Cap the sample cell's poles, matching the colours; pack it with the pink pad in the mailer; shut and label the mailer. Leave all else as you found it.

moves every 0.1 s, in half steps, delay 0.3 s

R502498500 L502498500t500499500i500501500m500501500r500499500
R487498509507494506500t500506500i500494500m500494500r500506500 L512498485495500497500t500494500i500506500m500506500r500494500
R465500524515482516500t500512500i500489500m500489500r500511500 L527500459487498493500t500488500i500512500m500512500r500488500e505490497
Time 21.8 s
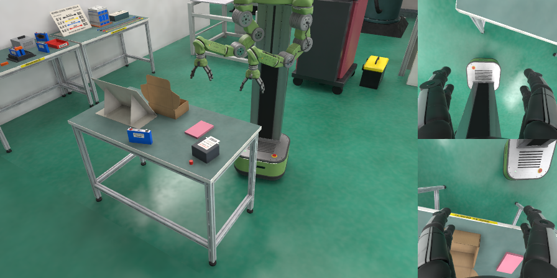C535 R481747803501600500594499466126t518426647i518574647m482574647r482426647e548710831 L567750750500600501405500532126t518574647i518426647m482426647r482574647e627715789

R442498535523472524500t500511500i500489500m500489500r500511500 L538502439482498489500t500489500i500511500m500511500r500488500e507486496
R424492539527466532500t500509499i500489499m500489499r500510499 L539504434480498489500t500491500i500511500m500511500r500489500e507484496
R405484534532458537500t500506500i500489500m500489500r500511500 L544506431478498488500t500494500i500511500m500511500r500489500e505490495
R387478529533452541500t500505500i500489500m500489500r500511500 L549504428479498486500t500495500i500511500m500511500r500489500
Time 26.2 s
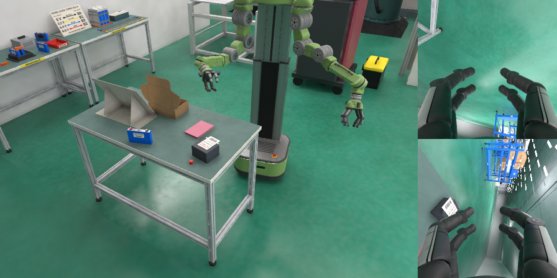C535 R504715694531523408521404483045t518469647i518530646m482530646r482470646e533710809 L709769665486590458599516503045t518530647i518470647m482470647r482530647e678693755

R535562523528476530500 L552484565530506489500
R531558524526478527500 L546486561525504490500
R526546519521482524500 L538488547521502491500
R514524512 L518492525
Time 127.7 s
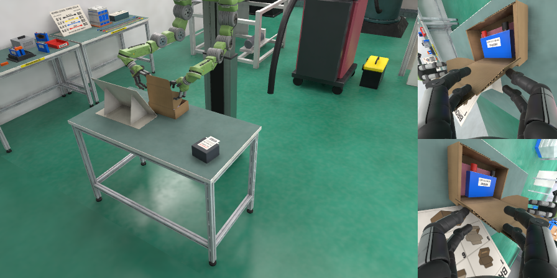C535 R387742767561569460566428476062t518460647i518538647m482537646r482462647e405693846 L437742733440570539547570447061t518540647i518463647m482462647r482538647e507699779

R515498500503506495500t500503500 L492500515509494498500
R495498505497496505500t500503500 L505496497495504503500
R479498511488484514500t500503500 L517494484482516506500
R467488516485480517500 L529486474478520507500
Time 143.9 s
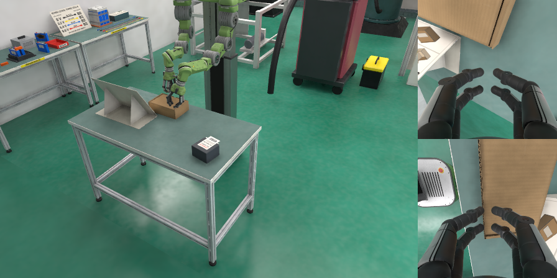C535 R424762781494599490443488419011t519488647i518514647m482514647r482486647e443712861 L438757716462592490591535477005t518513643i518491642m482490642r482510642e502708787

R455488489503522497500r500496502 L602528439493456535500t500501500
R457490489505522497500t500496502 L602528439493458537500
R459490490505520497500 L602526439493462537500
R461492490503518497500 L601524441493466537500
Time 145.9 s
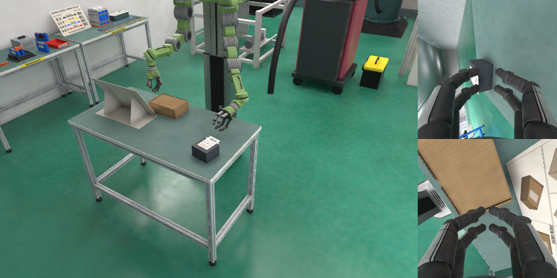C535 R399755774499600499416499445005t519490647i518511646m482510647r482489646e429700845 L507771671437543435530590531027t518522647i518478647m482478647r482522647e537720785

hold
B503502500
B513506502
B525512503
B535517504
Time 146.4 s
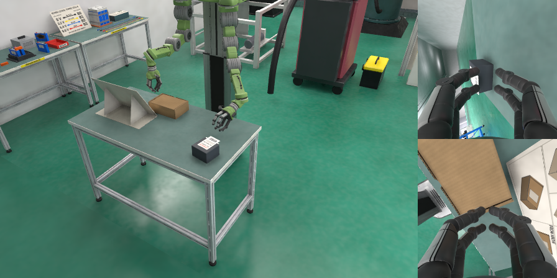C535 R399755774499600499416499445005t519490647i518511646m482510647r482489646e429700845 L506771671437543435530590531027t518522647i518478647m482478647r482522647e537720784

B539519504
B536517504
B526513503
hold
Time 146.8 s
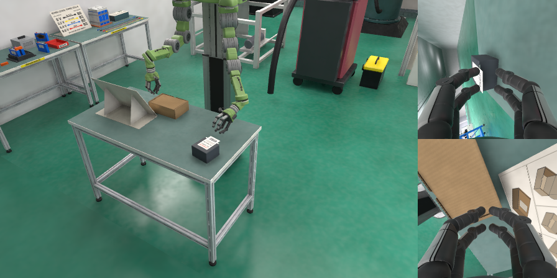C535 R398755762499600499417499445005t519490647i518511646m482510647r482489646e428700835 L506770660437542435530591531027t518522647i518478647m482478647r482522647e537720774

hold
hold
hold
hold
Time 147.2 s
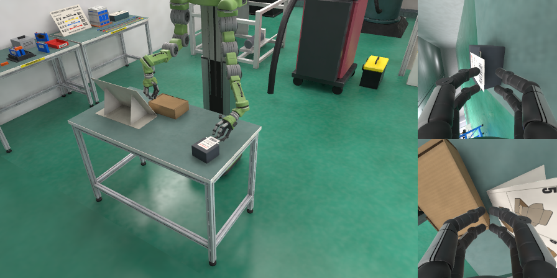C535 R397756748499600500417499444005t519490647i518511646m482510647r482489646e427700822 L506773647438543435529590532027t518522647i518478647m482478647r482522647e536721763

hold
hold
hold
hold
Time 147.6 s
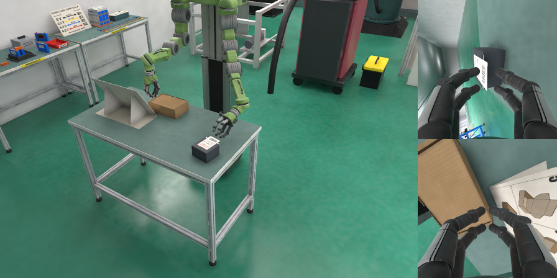C535 R398755751499600499417499444005t519490647i518511646m482510647r482489646e427700823 L507771650438542434529591531027t518522647i518478647m482478647r482522647e536720763

hold
hold
L491502485
L483506469500498500500
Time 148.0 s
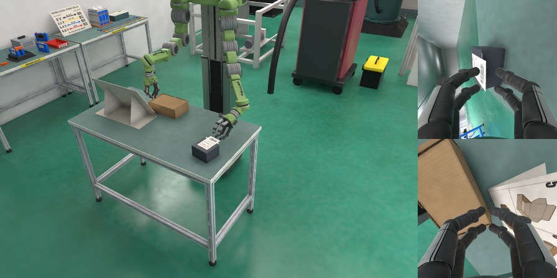C535 R398755750499600499417499444005t519490647i518511646m482510647r482489646e427700823 L507771649438543434529590531027t518522647i518478647m482478647r482522647e536720763

L478506466
L477504476
L486496490
hold
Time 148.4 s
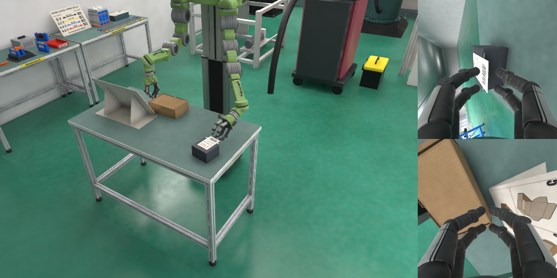C535 R398755750499600499417499444005t519490647i518511646m482510647r482489646e427700822 L505772645438542434529591531027t518522647i518478647m482478647r482522647e536718759

hold
hold
L500498502t500497500i500503500m500503500r500497500
Lt500495500i500505500m500505500r500495500
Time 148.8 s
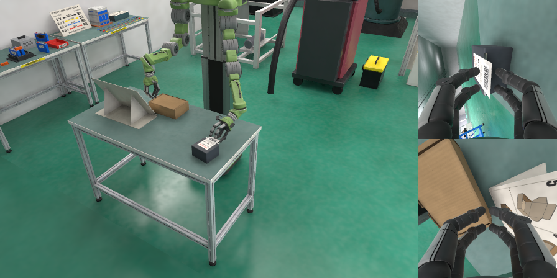C535 R398755750499600499417499444005t519490647i518511646m482510647r482489646e427700823 L502772643438543434529590531027t518522647i518478647m482478647r482522647e535714755

Lt500495500i500505500m500505500r500495500
Lt500495500i500505500m500505500r500495500
Lt500495500i500505500m500505500r500495500
Lt500495500i500505500m500505500r500495500
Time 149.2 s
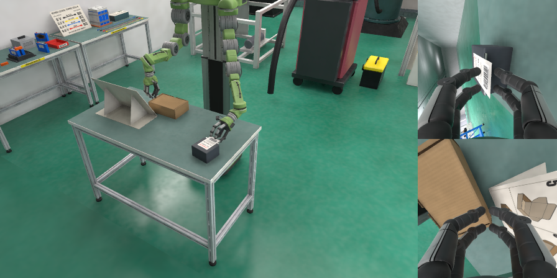C535 R398755750499600499417499444005t519490647i518511646m482510647r482489646e427700822 L502773642438543434529590531021t518518647i518482647m482481647r482518647e535714754

Lt500495500i500506500m500505500r500495500
Lt500495500i500506500m500505500r500495500
Lt500495500i500506500m500505500r500495500
Lt500495500i500506500m500505500r500495500
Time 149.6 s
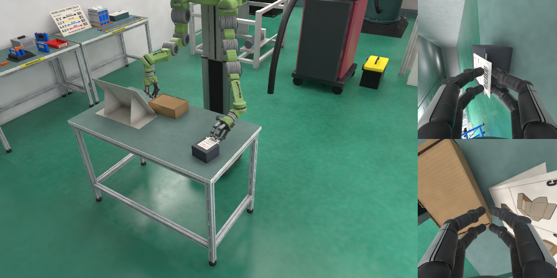C535 R398755751499600499417499444005t519490647i518511646m482510647r482489646e427700823 L502772642438543434529590531009t518512647i518487647m482487647r482513647e535714754

Lt500496500m500505500r500495500
Lt500495498i500508496m500507497r500493497
Lt500490494i500515491m500514492r500487492
Lt500486492i500521488m500519489r500482489
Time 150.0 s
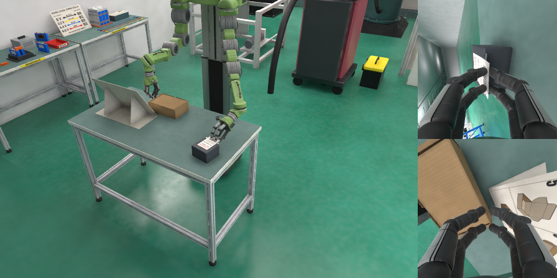C535 R398755750499600499417499444005t519490647i518511646m482510647r482489646e427700823 L502773642438543434529590531000t518507647i518492648m482492647r482508647e535714754

Lt500487493i500520489r500483491
L500496506i500519490r500484492
R499498506 L500482506
R496498507 L502464507t500489494
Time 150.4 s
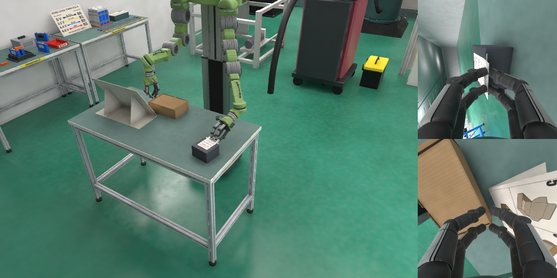C535 R398755750499600499417499444005t519490647i518511646m482510647r482489646e427700823 L502772642438542434529591531000t518506646i518494646m482494646r482505645e535714754

R494498509 L502452507
R491498510 L500446506
R489498510 L499442506
R490500508 L500440508
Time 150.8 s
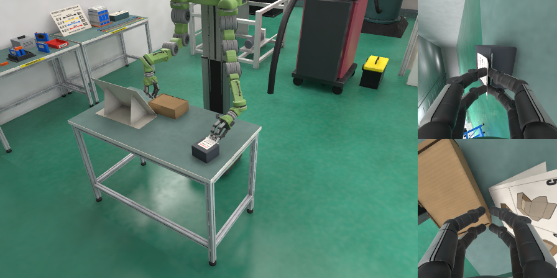C535 R397756751499600499417499444005t519490647i518511646m482510647r482489646e427700823 L502768642438543434529590531000t518505646i518494646m482494646r482505645e534715756

R490500508 L493440519
R489500510 L481442536500502500500
R487498511 L457450563500506500500
R484498513 L437458585500508500500
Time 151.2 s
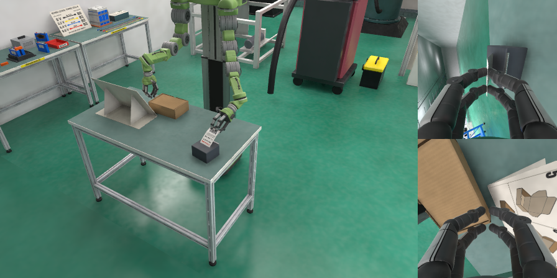C535 R395755752499600499417499444005t519490647i518511646m482510647r482489646e426701823 L503756644439543434529590531000t518505646i518494646m482494646r482505645e534717761

R482500514 L429472595500508500500
R482500514 L424480596500508498500
R484500515 L424490596502510499500
R484498513 L422494598502510500500
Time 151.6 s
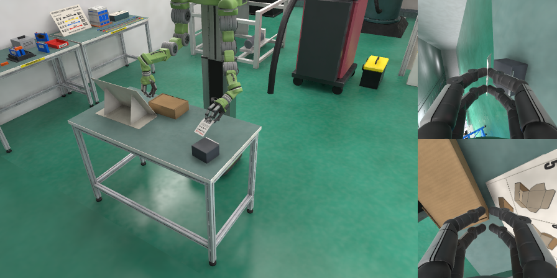C535 R392755754499600499417499444005t519490647i518511646m482510647r482489646e425701824 L493747658437544436531590531000t518505646i518494646m482494646r482505645e531722773

R486498513 L418498597500510500500
R487498511 L416502596500510500500
R489498512 L416502594500510500500
R489498512 L416500596502508500500
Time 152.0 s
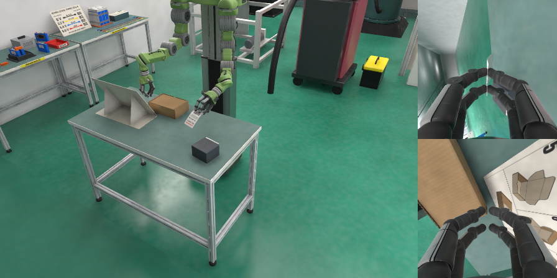C535 R389756756499600499417499444005t519490647i518511646m482510647r482489646e424701825 L477745677434545440534589530000t518505646i518494646m482494646r482505645e527726790

R489498510 L420496597502508500500
R490498508 L424498598500508500500
R492498508 L427496595500508500500
R494498509 L427496595500508500500
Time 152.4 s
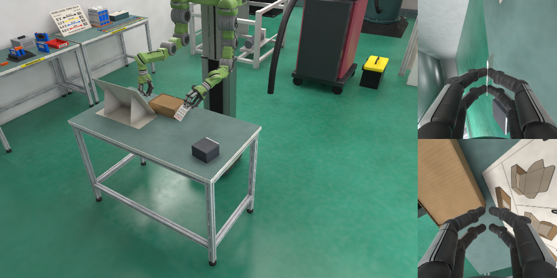C535 R386756758499600499417499444005t519490647i518511646m482510647r482489646e423701826 L459745697431546444536589529000t518505646i518494646m482494646r482505645e526728804

R494498507 L429496592502506500500
R493500504 L435496587502506500500
R493500504 L447496571
R495498505 L463496550
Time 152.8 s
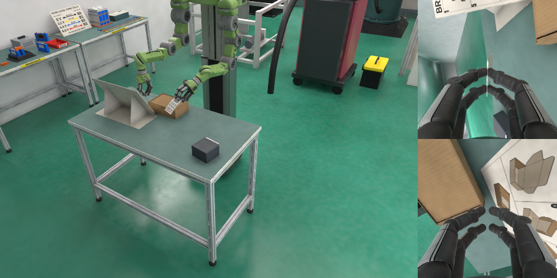C535 R384755760499600499417499444005t519490647i518511646m482510647r482489646e422701827 L443745717429547447538588528000t518505646i518494646m482494646r482505645e529728814

L481498526500502500500
hold
L501498502
hold
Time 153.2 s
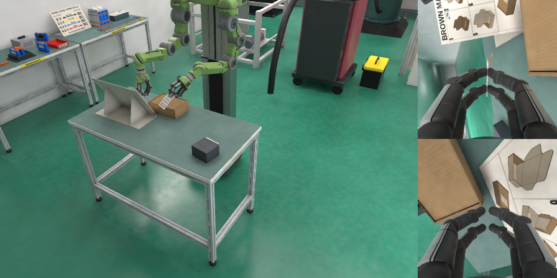C535 R383755760499600499417499444005t519490647i518511646m482510647r482489646e422701827 L433744730428547449538588528000t518505646i518494646m482494646r482505645e532727817

hold
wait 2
L502500500
hold
hold
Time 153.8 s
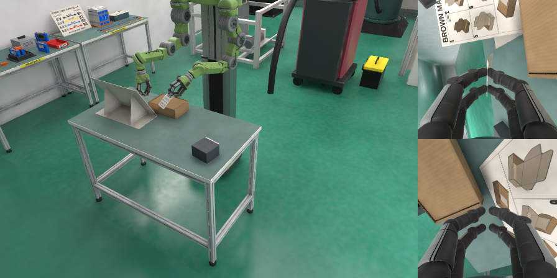C535 R383755760499600499417499444005t519490647i518511646m482510647r482489646e422701827 L433744731428547449539588527000t518505646i518494646m482494646r482505645e532727817

hold
B499498503
B495490510
B489478521
B483466532
B478457541
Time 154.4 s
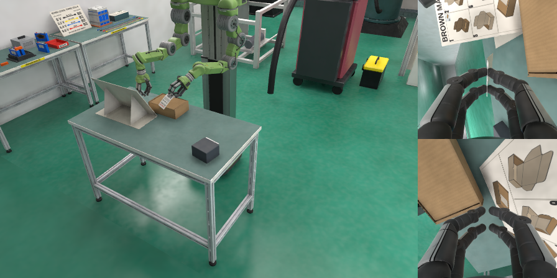C535 R383756760499600499418499443005t519490647i518511646m482510647r482489646e422701827 L433745730428547449538588528000t518505646i518494646m482494646r482505645e532727817

B475449548
B473444553
B472441556
B472442556
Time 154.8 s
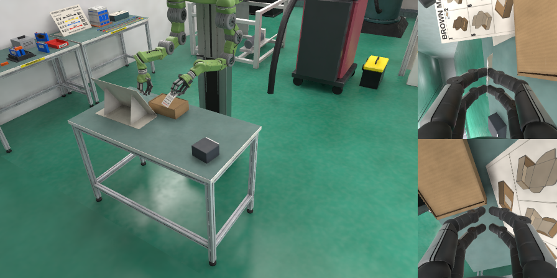C535 R385755763499600499424499436005t519490647i518511646m482510647r482489646e417701833 L438745739434547442535588531000t518505646i518494646m482494646r482505645e528727832

B474445553
B476449548
B479457541
B483467532
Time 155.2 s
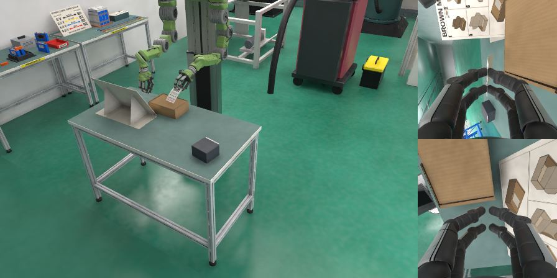C535 R386755769500600499435499424005t519490647i518511646m482510647r482489646e407701842 L442744754444547432530588537000t518505646i518494646m482494646r482505645e517727859

B489478522
B495489511
hold
hold
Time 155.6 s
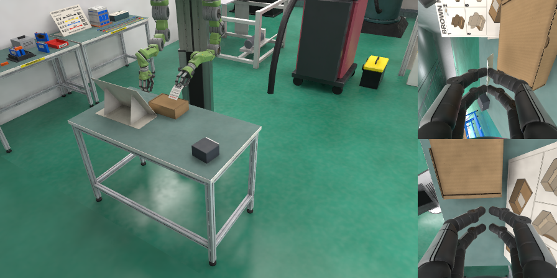C535 R386755773500600499444499417005t519490647i518511646m482510647r482489646e399701849 L444744764452547426526588540000t518505646i518494646m482494646r482505645e505727879

hold
hold
hold
hold
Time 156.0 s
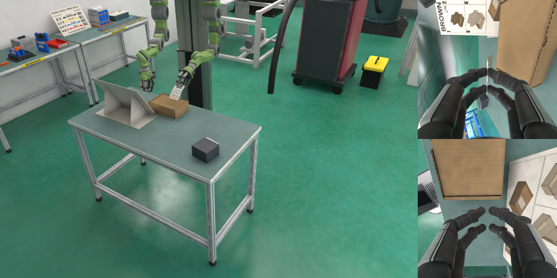C535 R388756772500600499445499417005t519490647i518511646m482510647r482489646e398701849 L445745764453548426525588540000t518505646i518494646m482494646r482505645e503727882

hold
hold
hold
hold
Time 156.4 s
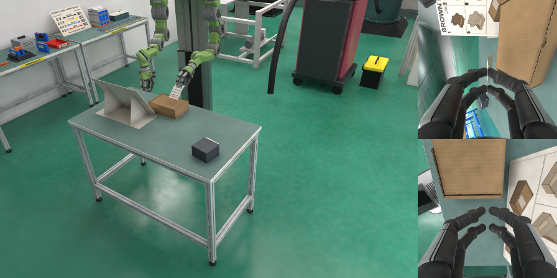C535 R387755773500600499445499417005t519490647i518511646m482510647r482489646e398701850 L444744765453547426525588540000t518505646i518494646m482494646r482505645e504727882

R507496487 L481504512
R515496473 L458512520
R521496458 L436520525
R525498451 L428522525
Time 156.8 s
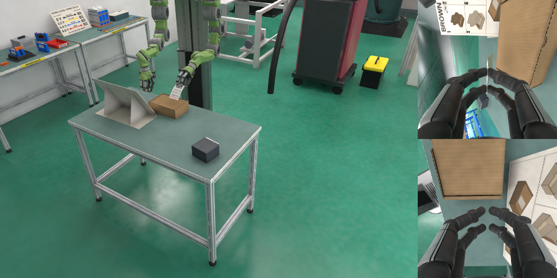C535 R387756773500600499445499417005t519490647i518511646m482510647r482489646e398701849 L444745764453547426525588540000t518505646i518494646m482494646r482505645e503727882

R521502456 L437524521500502500500
R516506469498502500500 L457524516
R510504486 L477514509
hold
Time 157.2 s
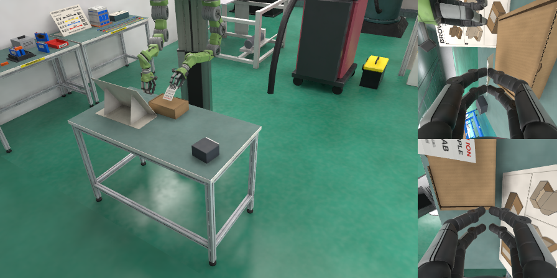C535 R392755763500600499445499417005t519490647i518511646m482510647r482489646e399697841 L431749769453547426525588540000t518505646i518494646m482494646r482505645e503728880

hold
hold
L500510492500502500500
R500500500 L499522481500504500500
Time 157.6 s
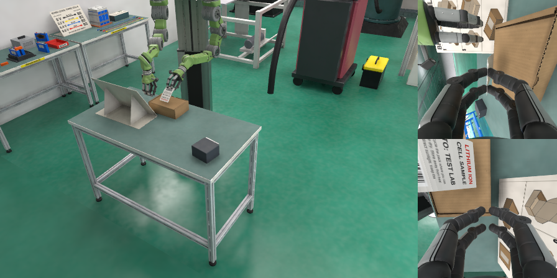C535 R393756760500600499444499417005t519490647i518511646m482510647r482489646e399696838 L427752770453547426526588540000t518505646i518494646m482494646r482505645e503728879

L500526484502504500500i500517491
R502500500 L501526494504502499500
R520502493 L501526502505500497500
R539506483500500502500 L501524504505500495500
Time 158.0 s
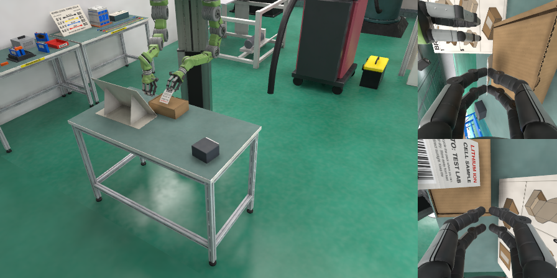C535 R393756760500600499444499417005t519490647i518511646m482510647r482489646e399696838 L426755768451548427526588540000t518505646i518494646m482494646r482505645e502729878

R553512476 L503522505505500495500
R559516471 L505522505507500496500
R559514470498502501500 L505522505507500496500
R557512471 L503518503507500498500
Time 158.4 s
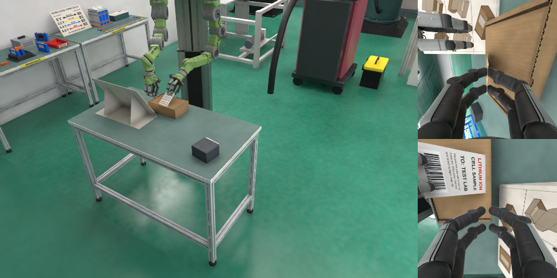C535 R398758757499600499444499417005t519490647i518511646m482510647r482489646e401695836 L426760768452551429529586543000t518505646i518494646m482494646r482505645e501729876

R548522481 L501512504
R537532491 L499504504500500498500
R525538500
R513534505 L500498502
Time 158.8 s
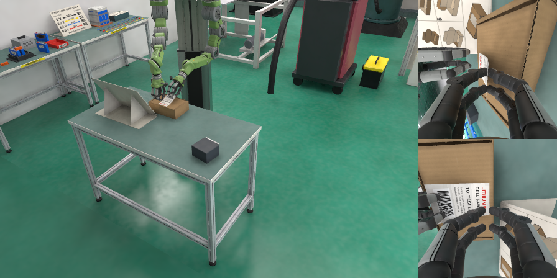C535 R411761751498600499443498418005t519490647i518511646m482510647r482489646e407692829 L427765768453556431531583547000t518505646i518494646m482494646r482505645e500729876

R506532510
R504526509
R502522509
R502522509
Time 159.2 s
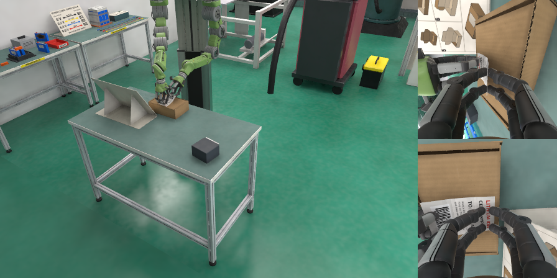C535 R415769750498600498443498418005t519490646i518511646m482510646r482489646e410693827 L427765768454556431531583547000t518505646i518494646m482494646r482505645e500729875

hold
Rt500499501
Ri500500501m500501501 Lt500501500i500496500m500496500r500499500
Rr500499501 Lt500499500
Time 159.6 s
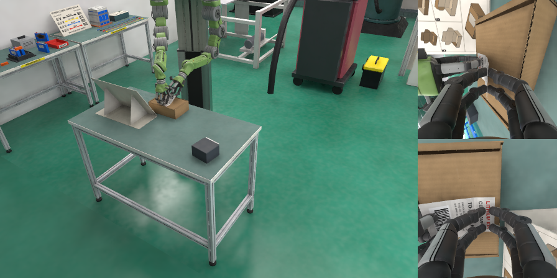C535 R415769750498600497443496418005t519490646i518511646m482510646r482490646e410694827 L427765769454556431531583547000t518505646i518494646m482494646r482505645e500729875

Rt500498501 Lt500499500r500499500
Lt500499500i500496500m500496500r500501500
Li500495501m500495501r500501500
Li500494501m500495501
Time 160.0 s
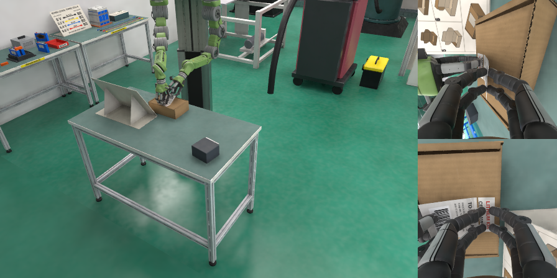C535 R415769750498600497443496418004t518490646i518510646m482510646r482490646e410694827 L427765769454556431531583547000t518505646i518491646m482491646r482505646e500729875

Ri500500501 Li500494501m500494501r500499500
Rt500498501
hold
Rm500502501r500499501
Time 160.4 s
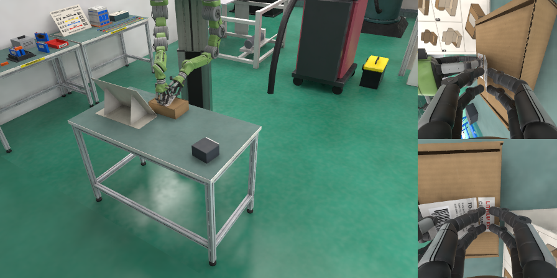C535 R415769750498600497443496418004t518490646i518510646m482510646r482490646e410694827 L427765769454556431531583547003t518505646i518486647m482486646r482506646e500729875

Rt500497501m500502502r500499502
hold
hold
Ri500501501 L502500500
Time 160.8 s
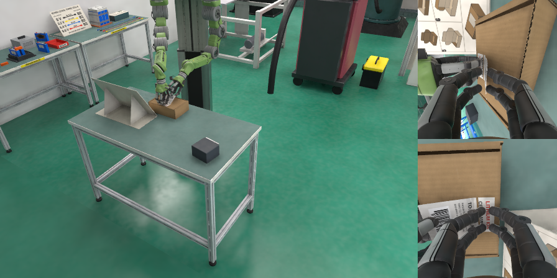C535 R415769750498600497443496418004t518490646i518510646m482510646r482490646e410694827 L427765769454556431531583547006t518505646i518483647m482482647r482505646e500729875

Rr500498501
Rm500503501 L503498503
Rt500499501
L503498503
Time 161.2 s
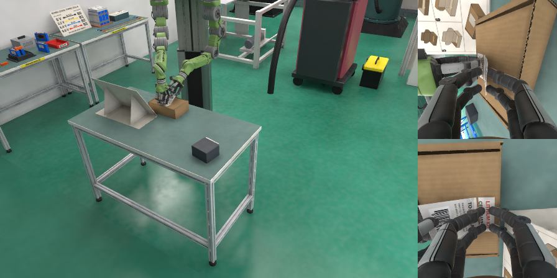C535 R415769750498600497443496418006t518489647i518510647m482510647r482490647e410694827 L427765769454556431531583547007t518505646i518483647m482482647r482505646e500729875

hold
L505500505
Rr500497501
Rm500504502 L505500505
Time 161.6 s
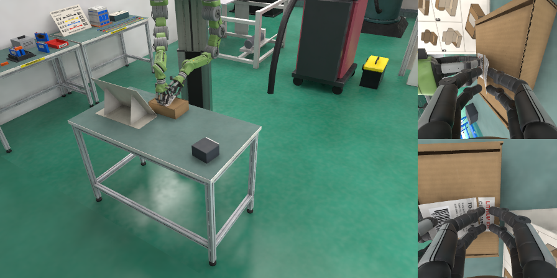C535 R415769750498600497443496418005t518489647i518510647m482510646r482490647e410694827 L427765769454556431531583547007t518506646i518483647m482482647r482505646e500729875

hold
L505498505
hold
Rt500500501i500502502 L505498505
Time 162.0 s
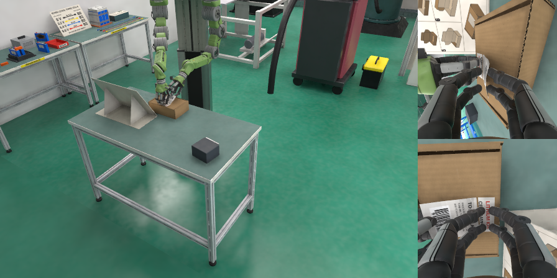C535 R415769750499600497443497418005t518489647i518510647m482510646r482490646e410694827 L428766769454556431531583547008t518506647i518483647m482482647r482506647e500729876

Ri500502501
Rr500497502 L505498505
Rm500505502 L505498505
L505498505
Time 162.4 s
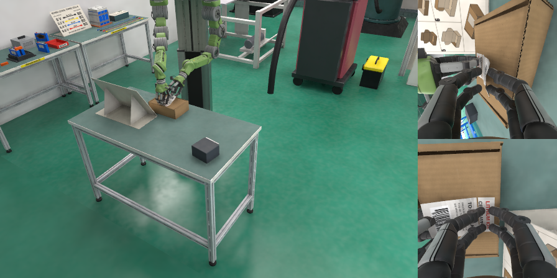C535 R415769750499600497443497418005t518489647i518510647m482510646r482490647e410694827 L428766770454556431531583547008t518506647i518483647m482482647r482506647e501729876

Ri500502501 L505496505
L507496506
Rt500499500r500497501
L507498506
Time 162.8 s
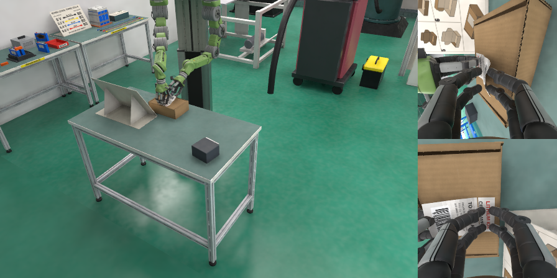C535 R415769750499600497443497418005t518490647i518510647m482510647r482490647e410694827 L428766770454556431531583547008t518506647i518483647m482482647r482506647e501729877

L502498507
L502500507
Rm500505502 L502500507
hold
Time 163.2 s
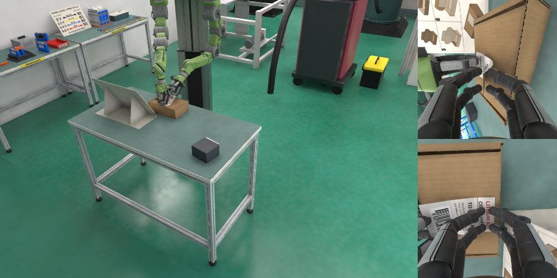C535 R415769750498600497443497418005t518489647i518510647m482510647r482490647e410694827 L429765771454556431531583547008t518507647i518483647m482482647r482505646e501729877

L501500502
Rt500500501m500505502 L502500500
Rt500500501i500502501
Rt500500501r500496502 L500498500
